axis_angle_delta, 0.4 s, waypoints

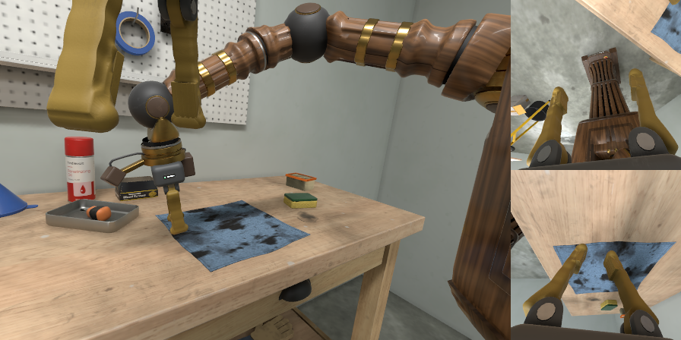R 534 -266 69, -10 -21 -97, 57 -81 12, 30. L 430 -16 264, 0 0 -100, 0 -100 0, 100. Camera 330 146 265, 15 -97 -20, -98 -17 9

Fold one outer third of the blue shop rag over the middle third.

right position: -7.0 2.4 -1.7; rotation: -0.27 0.72 0.63 21.3
left position: 0.0 0.0 0.0; rotation: -0.58 -0.81 -0.04 0.1
